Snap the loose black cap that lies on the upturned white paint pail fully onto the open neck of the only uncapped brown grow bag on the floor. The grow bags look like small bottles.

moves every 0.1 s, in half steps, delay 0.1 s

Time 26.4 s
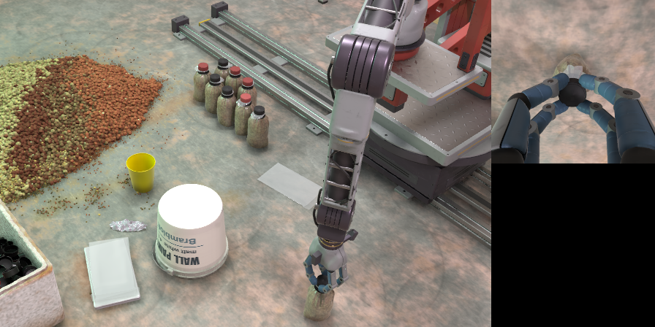C541 R562815507500600500564500424011t521488645i518515645m482511644r482486645e564658510

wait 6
R500500500
R500502500
hold
Rt498514493i500475488m500479489r500524488
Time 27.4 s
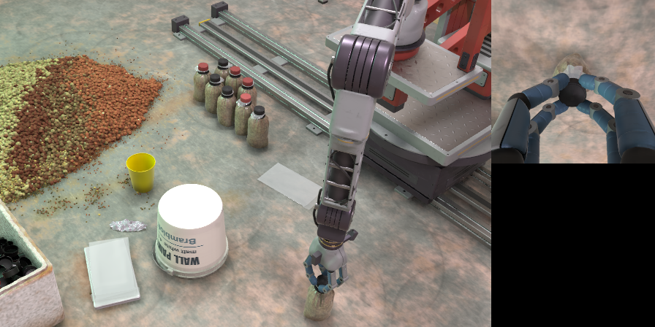C541 R562815507500600500564500423011t521488644i518515645m482511644r482486645e564658510

Rt498510495i500480491m500485492r500519492
hold
Rt498511495
Rt499511495i500481492m500485493r500518492
Rt499498501i500494499m500499500r500504499
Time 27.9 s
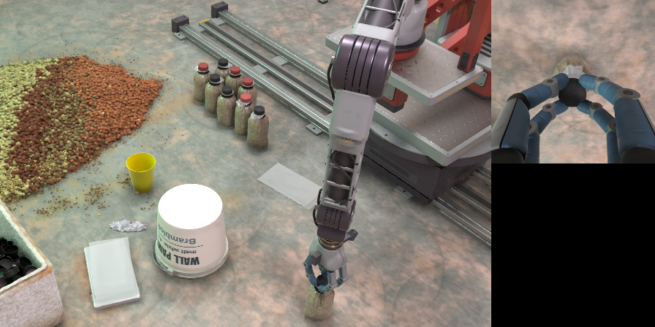C541 R562815507500600500564500423012t521488645i518515645m482511644r482486645e564658510

Rt499472504i500523504m500527505r500476504
Rt498458503i500543502m500547503r500456502
Rt499456499i500545499m500547500r500453499
Rt499475497i500528497m500529497r500471497
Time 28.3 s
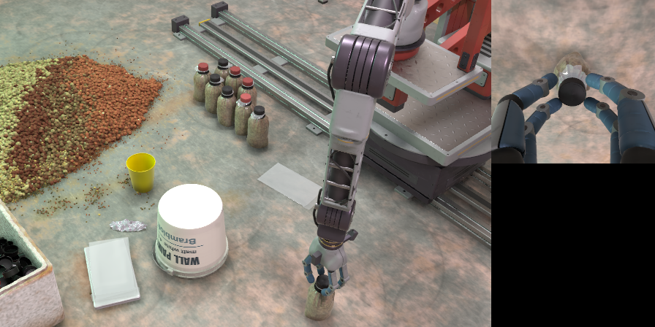C541 R562815507500600500564500423053t520464649i518533649m482532649r482467649e564658510

Rt499490498r500489498
hold
Ri500501500m500501500
hold
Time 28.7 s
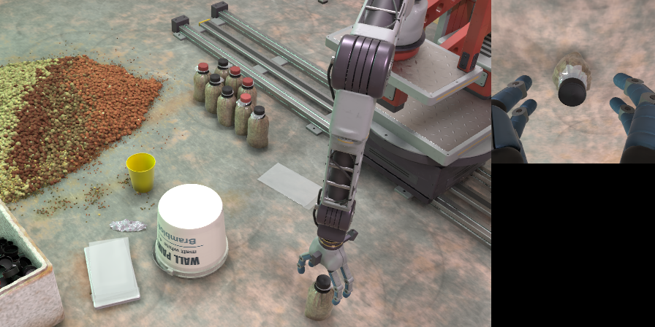C541 R562815507500600500564500423106t518439646i518561646m482560646r482439646e564658510

hold
hold
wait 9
R500496500
R500492502
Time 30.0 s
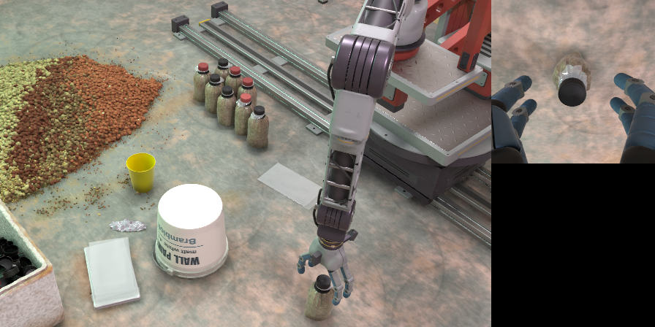C541 R562815507500600500564500423106t518439646i518561646m482561646r482439647e564658510

R500486500
R500480500
R500472498
R498466498
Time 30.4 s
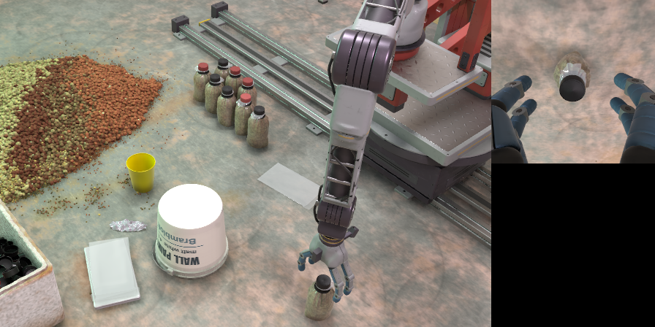C541 R562812507500600500564500423106t518439646i518561646m482561646r482439647e564655510

R498462498
R496462499
R496458499
R496456497
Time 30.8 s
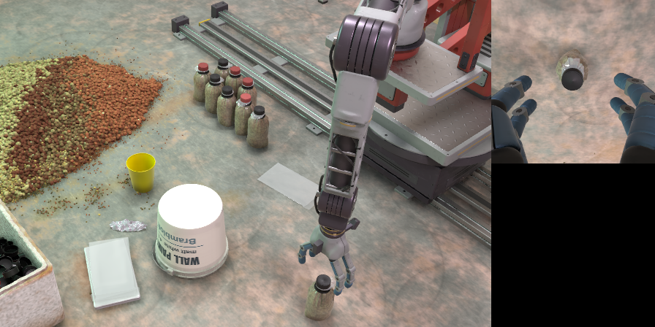C541 R562804507500600500564500423106t518439646i518561646m482561646r482439647e564648510

R497452495
R495452495
R493452496
R493454496
